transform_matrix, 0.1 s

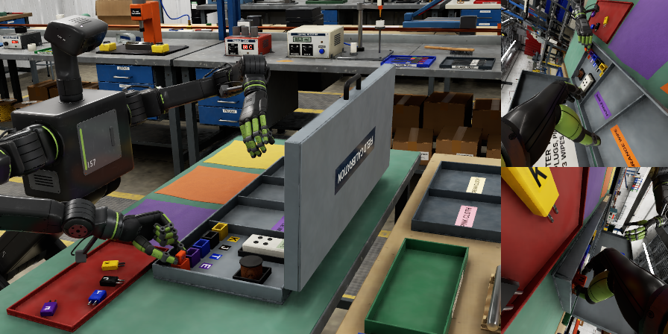R 492 -256 52, 87 4 -49, -6 100 -2, 14, tips 16 27 124, 15 66 125, 6 45 62, -10 43 56, -22 42 51. L 525 130 183, 41 1 -91, -2 100 1, 90, tips 15 6 124, 21 -99 126, 4 -100 126, -13 -100 122, -28 -100 105. Base. Camera 1185 -1250 679, -42 84 -34, 90 44 -5
right matrix: -0.484 -0.057 0.873 0.492 -0.044 0.998 0.040 -0.256 -0.874 -0.019 -0.485 0.052; gripper: 0.014; thumb: 0.016 0.027 0.124; index: 0.015 0.066 0.125; middle: 0.006 0.045 0.062; ring: -0.010 0.043 0.056; little: -0.022 0.042 0.051
left matrix: -0.911 -0.019 0.412 0.525 -0.014 1.000 0.014 0.130 -0.412 0.006 -0.911 0.183; gripper: 0.090; thumb: 0.015 0.006 0.124; index: 0.021 -0.099 0.126; middle: 0.004 -0.100 0.126; ring: -0.013 -0.100 0.122; little: -0.028 -0.100 0.105
base: 0.000 0.000 0.000

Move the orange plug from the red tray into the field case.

right matrix: -0.484 -0.057 0.873 0.492 -0.044 0.998 0.041 -0.256 -0.874 -0.019 -0.485 0.052; gripper: 0.022; thumb: 0.016 0.021 0.125; index: 0.015 0.072 0.125; middle: 0.006 0.045 0.066; ring: -0.010 0.041 0.059; little: -0.022 0.041 0.053
left matrix: -0.911 -0.019 0.412 0.525 -0.014 1.000 0.014 0.130 -0.412 0.007 -0.911 0.183; thumb: 0.015 0.005 0.124; index: 0.021 -0.098 0.126; ring: -0.013 -0.099 0.122
